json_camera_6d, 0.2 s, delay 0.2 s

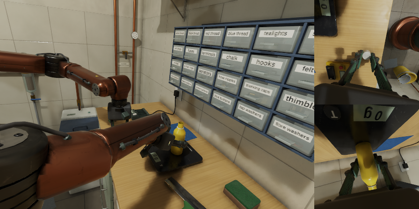R 94 161 705, 56 27 78, -71 -32 63, 50. L -172 167 743, -7 92 38, -97 2 -24, 28. Camera 484, 8 -92 -38
{"right": {"position": [0.094, 0.161, 0.705], "rotation": [-0.419, 0.908, -0.016, -0.711, -0.317, 0.628], "gripper": 0.050}, "left": {"position": [-0.172, 0.167, 0.743], "rotation": [0.231, 0.384, -0.894, -0.970, 0.021, -0.241], "gripper": 0.028}}

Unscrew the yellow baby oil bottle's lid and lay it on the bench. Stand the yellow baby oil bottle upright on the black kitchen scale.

{"right": {"position": [0.094, 0.161, 0.705], "rotation": [-0.419, 0.908, -0.016, -0.711, -0.317, 0.628], "gripper": 0.088}, "left": {"position": [-0.172, 0.166, 0.743], "rotation": [0.231, 0.384, -0.894, -0.970, 0.021, -0.242], "gripper": 0.046}}
